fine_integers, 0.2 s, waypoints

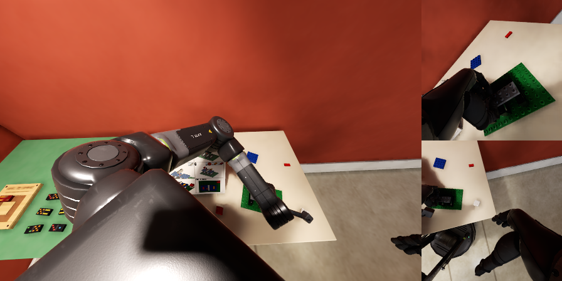R 333 -330 297, -57 29 -77, 81 8 -57, 96, tips 15 -12 123, 21 106 124, 4 106 125, -13 107 122, -28 104 102. L 343 -17 63, 0 0 -100, -91 -43 0, 5, tips 18 -33 106, 19 -61 107, 7 -43 74, -10 -41 66, -22 -39 60. Base. Head 40 52. Camera 49 45 722, 47 40 -79, 64 -77 0
33260,-32999,29737,-17607,-17273,2798,9600,1495,-1204,12306,2110,10566,12424,396,10634,12532,-1254,10670,12162,-2815,10437,10222,34299,-1683,6294,-26512,16835,4,480,1776,-3253,10636,1852,-6134,10749,659,-4331,7435,-979,-4054,6604,-2157,-3893,5973,0,0,0,6969,9082

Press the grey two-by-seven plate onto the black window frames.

33282,-33002,29730,-17618,-17278,2805,9600,1492,-1200,12307,2112,10562,12425,393,10631,12533,-1256,10666,12164,-2816,10434,10224,34299,-1695,6004,-26473,16897,12,496,1779,-3244,10637,1849,-6150,10757,674,-4343,7399,-982,-4039,6541,-2139,-3894,5980,-10,9,0,6962,9085
